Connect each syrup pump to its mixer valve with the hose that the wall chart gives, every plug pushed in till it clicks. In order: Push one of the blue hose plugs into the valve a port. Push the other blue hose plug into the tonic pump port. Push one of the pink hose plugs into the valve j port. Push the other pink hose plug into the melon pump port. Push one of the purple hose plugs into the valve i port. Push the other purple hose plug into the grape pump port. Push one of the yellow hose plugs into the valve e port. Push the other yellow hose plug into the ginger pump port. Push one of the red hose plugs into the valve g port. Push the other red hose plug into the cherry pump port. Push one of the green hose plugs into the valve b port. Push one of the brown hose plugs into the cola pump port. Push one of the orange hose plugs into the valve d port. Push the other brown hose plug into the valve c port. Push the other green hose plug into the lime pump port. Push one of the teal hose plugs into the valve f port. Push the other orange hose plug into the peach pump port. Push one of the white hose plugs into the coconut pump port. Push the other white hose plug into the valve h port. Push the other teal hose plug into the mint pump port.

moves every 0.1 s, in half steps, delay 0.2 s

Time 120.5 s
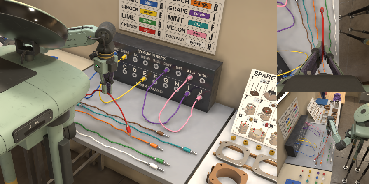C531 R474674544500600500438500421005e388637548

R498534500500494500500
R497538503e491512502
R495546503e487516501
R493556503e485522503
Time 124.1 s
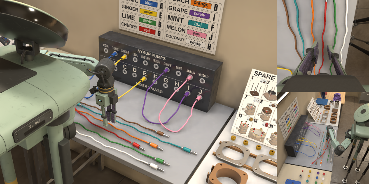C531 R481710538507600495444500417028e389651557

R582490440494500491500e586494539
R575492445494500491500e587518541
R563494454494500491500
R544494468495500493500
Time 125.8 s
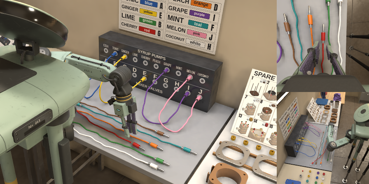C531 R498713524517598486440499420022e404658566

R500526498502500500503
R505516495
R510510492
R517504487
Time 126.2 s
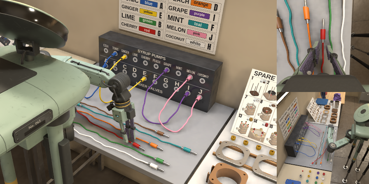C531 R498720524517598487440500420024e405660567

R522500484
R522498484e531486507
R519500486
R512500490
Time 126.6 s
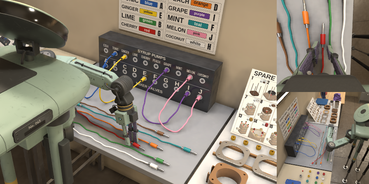C531 R502720521517598487440500420025e411659569

hold
hold
hold
hold
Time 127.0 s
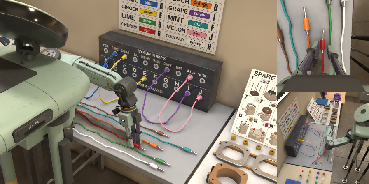C531 R504720520517598487440500420025e414658569

R502502500
R502504500500500498476
hold
hold
hold
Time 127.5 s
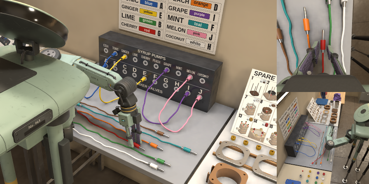C531 R504720520517598487440500420024e413658569

hold
hold
hold
hold
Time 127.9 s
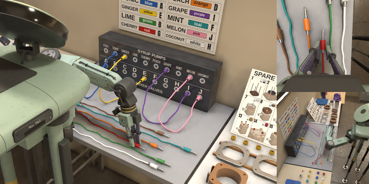C531 R504721520518598487440501420015e413658569

R500474500498494500500
R500446502498488500500
R503434517500478502500e486462487
R505438532500468502500e483458482
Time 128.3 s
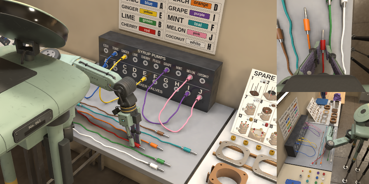C531 R505717520519597487442500418015e412656569

R510446549500462500500e479466483
R511452564500460500500e479470483
R512454570500462500500e486486491
R512456570500462500500e496508501
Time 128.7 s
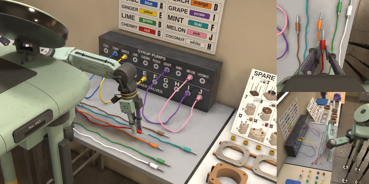C531 R506704528521598492464500407015e408648565

R512458570500462498500e498502500
R513456572500462498500e501486494
R514458570502462500500e510496502
R513458572502460500500e515500505
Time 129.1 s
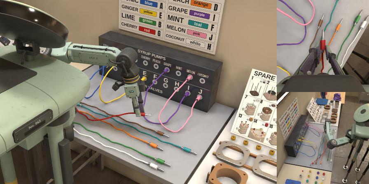C531 R509694544523597497492499400015e407648564

R514458570500462500500e516494503
R512456568500462500500e521500507
R512460568502462498500e522494503
R513464572502462498500
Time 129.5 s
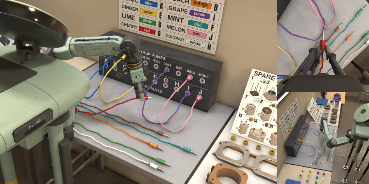C531 R511684560522597503522498402015e411648566

R513468572502462500500
R511474574502462500500
R512480578502462500500e529498506
R513486581502462498500e534508511
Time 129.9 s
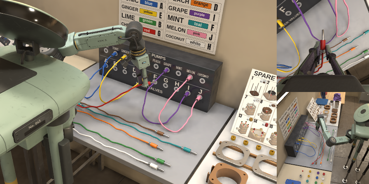C531 R514676575520597510549499413015e416644565

R516494579502462498500
R515498581502460498500
R514506577499462496500
R514520570494466491500e519512506
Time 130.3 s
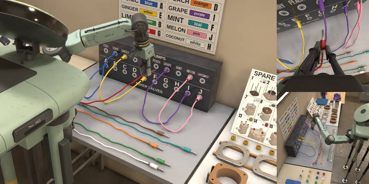C531 R517674593517597516572499431015e424644567

R513542546490478481500
R511558517485490472500
R514562501480498467500
R520558494479500465500
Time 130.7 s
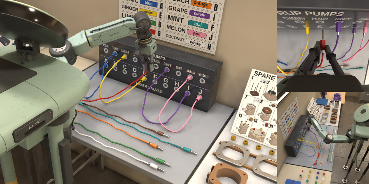C531 R520680605523596514584487448015e424652570

R524554491479500465500e463578510
R524552491480500467500
R531556488482502470500
R535562487485500474500
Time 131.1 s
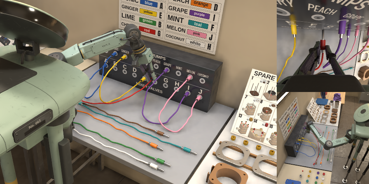C531 R525693604546589500578459453015e416669572

R531550488493500486500
R523536489497500495500e504520501
R511518494e506506501
Re502502500
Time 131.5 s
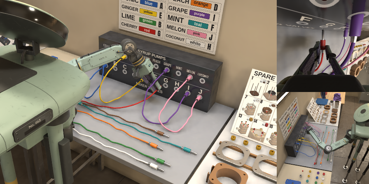C531 R531704602559580492570444457015e416681573

hold
hold
hold
hold
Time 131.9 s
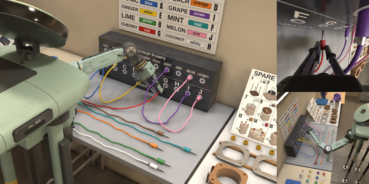C531 R532706601559580492571444457015e416682573

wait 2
R501498504
R502496509
R504496509
R504498509
R504498509
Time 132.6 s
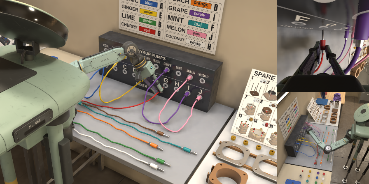C531 R533705603559580492571444457015e417681573

R506498509
R506500509
R506500511
R506500511
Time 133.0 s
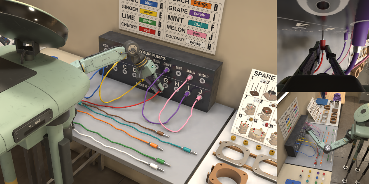C531 R534705605559580492571444457015e419681573

R506500509
R506500509
R508500512
R508500512
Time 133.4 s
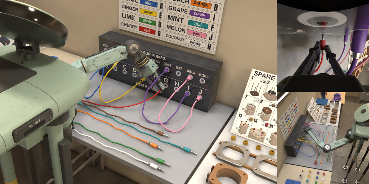C531 R535705606559580491571444457015e421681574

R508500512
R509500514
R511502517
R511502517
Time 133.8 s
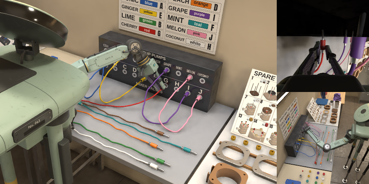C531 R536705608558581491571444457015e423681574

R509502516
R509502514
R508502512
R508502512
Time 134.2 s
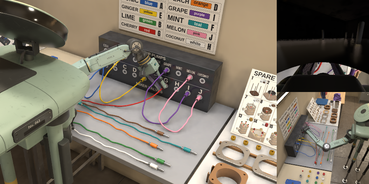C531 R537705610558581491571444457015e425681574

hold
hold
R505502507e494494501
R502502500503498497514
R500502500503498497513
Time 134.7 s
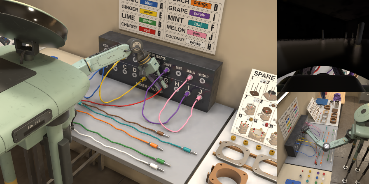C531 R537705610558581490571444457015e425680574

hold
hold
hold
hold
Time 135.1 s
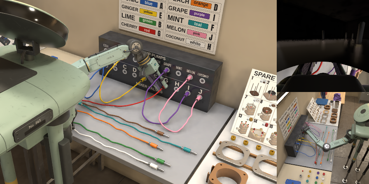C531 R537705610559580492570444457028e424680574

R498496500
R485476505502500502500
R471456510503500507500
R465444511509500516500
R467442511517500526500
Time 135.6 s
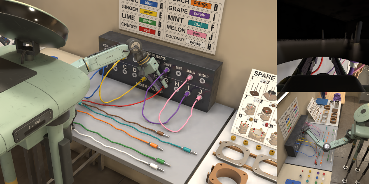C531 R535701611558581493571445457028e423677574

R471444510520500533500e521414490
R474448507520500533500e527412487
R476446507520500533500e532420484
R480444506520500533500
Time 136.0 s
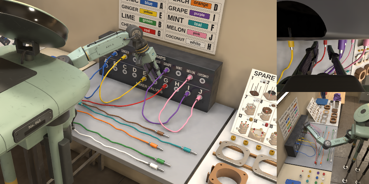C531 R528689613542591503580465451028e427660572

R476440505520496533500
R467442503516490530500
R438460503510478521500
R412482502504468509500e442474485
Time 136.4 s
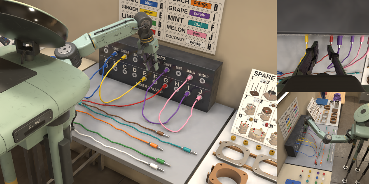C531 R522677614519597517586492450028e434646568

R393494504502464502500e417482484
R395498502498464500500e418490482
R398502501498462502500e422496481
R393502502498462502500e425494478
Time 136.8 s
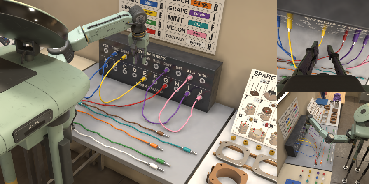C531 R503672615507597523596500471028e418642564

R393500502498464500500e428494474
R391500503498462500500e429494468
R395502502498462500500e435496468
R396504500498462502500e438498466
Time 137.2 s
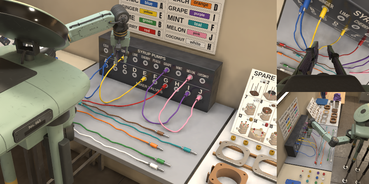C531 R479672615501597524600499500028e401640558

R398508499498464502500e442500467
R400512499498464502500e444502465
R402520499500464500500e446506466
R402526501500462500500e446510464
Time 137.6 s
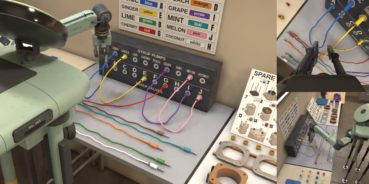C531 R456674615494597522596500528028e388640551

R402532501498462500500e452510465
R403536502498462502500
R403538502500464502500
R404540500500464500500
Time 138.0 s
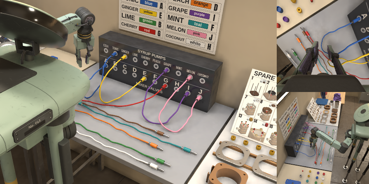C531 R434680616489598519584499554028e376643543

R418548501498464500500e467516472
R433560500498462500500
R463570500500466500500
R485578501500470500500
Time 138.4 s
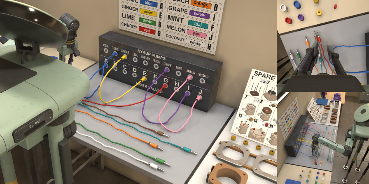C531 R415690616484598514565500576028e369648537

R498564502500480502500
R500544500500490502500e499510504
R500520500500496500500
hold
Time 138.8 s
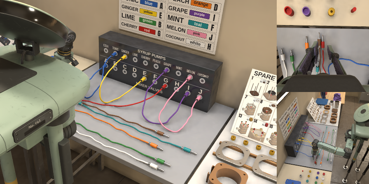C531 R411705616481598511550500587028e367653539

hold
hold
hold
R524508483502502500494
R544518465
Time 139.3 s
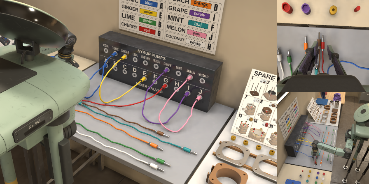C531 R411706616481598510549500587028e367653539

R544532466500502500500
R532544476
R517544487e497514503
R505534497500500500503e498508502
